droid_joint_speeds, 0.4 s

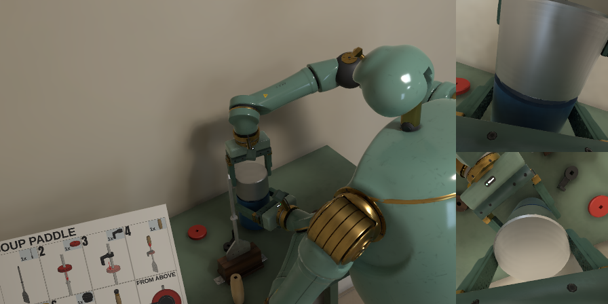R joints 109 0 -105 68 -106 95 -117, 541 32 162, 1 0 -100, 43 90 0, 91. L joints 31 15 -65 99 -37 -76 -75, 546 32 78, 100 -3 -8, -3 -100 0, 91. Torso joints 265. Base. Camera -437 948 1223, 61 -53 -59, -71 -70 -10

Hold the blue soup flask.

[-0.06, 0.00, 0.09, -0.01, -0.14, 0.10, 1.63, 0.35, 0.00, 0.00, 0.00, 0.00, 0.00, 0.00, 0.00, 0.35, 0.000, 0.000, 0.000, 0.000]
